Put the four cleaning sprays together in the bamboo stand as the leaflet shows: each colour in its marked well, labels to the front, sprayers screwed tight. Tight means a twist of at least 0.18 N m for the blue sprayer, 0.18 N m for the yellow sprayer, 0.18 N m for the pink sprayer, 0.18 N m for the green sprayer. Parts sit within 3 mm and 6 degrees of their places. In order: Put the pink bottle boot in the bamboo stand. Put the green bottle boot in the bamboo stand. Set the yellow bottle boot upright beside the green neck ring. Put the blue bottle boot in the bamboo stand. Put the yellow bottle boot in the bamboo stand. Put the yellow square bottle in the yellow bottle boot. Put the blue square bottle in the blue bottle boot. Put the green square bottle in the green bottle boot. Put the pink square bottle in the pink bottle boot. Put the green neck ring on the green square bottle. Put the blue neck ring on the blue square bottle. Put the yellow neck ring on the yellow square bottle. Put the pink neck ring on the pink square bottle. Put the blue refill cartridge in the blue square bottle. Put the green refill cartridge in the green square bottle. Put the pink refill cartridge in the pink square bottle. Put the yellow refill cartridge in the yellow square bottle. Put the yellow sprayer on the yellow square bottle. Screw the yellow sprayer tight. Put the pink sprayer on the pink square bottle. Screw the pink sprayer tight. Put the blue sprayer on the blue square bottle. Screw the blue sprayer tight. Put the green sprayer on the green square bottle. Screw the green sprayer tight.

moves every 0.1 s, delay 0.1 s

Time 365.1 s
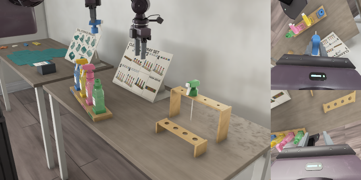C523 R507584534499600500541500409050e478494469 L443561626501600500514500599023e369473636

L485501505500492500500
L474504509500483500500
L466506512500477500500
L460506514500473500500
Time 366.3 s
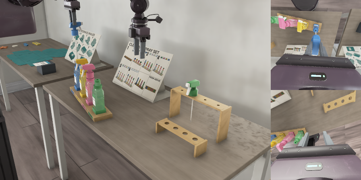C523 R506584534499600500541500409050e478494469 L412567637501600501443500582023e340481648

L498500499500500500500
hold
hold
hold
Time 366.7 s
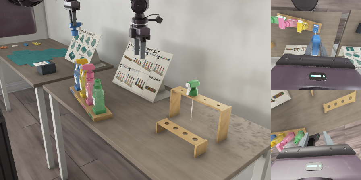C523 R506584534499600500541500409050e478494469 L412567637501600501442500582023e340481648

L500499499
hold
hold
hold
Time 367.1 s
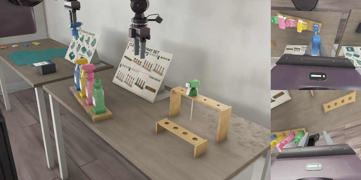C523 R506584534499600500541500409050e478494469 L413567637501600501443500582023e340481648

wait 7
L499500500
L499502499
L498507499
L498513500
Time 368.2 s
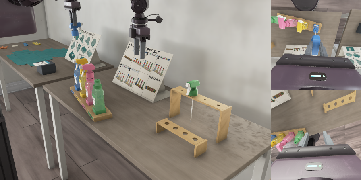C523 R506584534499600500541500409050e478494469 L413568637501600501443500582023e341481649

L499526500499499499500
L499538500499498499500
L499542500500497500500e512515505
L499543500e514516504
